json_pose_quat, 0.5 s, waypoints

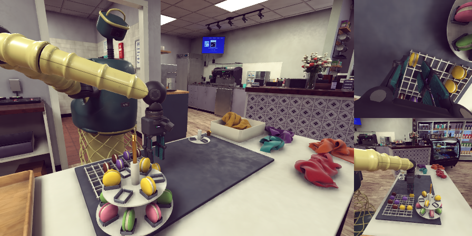R 729 -192 888, 0 0 -100, -16 -99 0, 33. Camera 1190 -568 1180, -66 71 -24, 73 68 2
{"arm": {"position": [0.729, -0.192, 0.888], "rotation": [0.000, 0.997, -0.082, 0.001], "gripper": 0.033}}

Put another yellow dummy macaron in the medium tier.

{"arm": {"position": [0.730, -0.192, 0.848], "rotation": [0.000, 0.997, -0.081, -0.001]}}
